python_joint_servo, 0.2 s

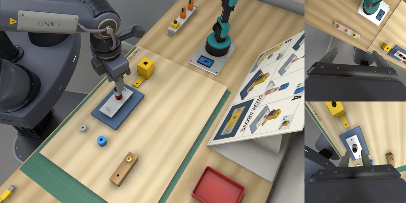R joints -4 23 21 108 -31 62 173, 405 -119 881, 0 0 -100, 75 -67 0, 36. L joints -8 25 -2 69 -19 89 7, 512 253 1021, 0 0 -100, 0 -100 0, 110. Torso joints 406. Base. Camera 604 -531 1459, -12 53 -84, 98 19 -2
right.servo_j([-0.066, 0.410, 0.365, 1.887, -0.534, 1.081, 3.017])
right.gripper.move(0.036)
left.servo_j([-0.136, 0.433, -0.037, 1.196, -0.333, 1.551, 0.116])
left.gripper.move(0.110)
torso.move(0.406)
base.move(0.000, 0.000, 0.000)

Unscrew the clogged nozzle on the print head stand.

right.servo_j([-0.065, 0.413, 0.363, 1.892, -0.537, 1.072, 3.017])
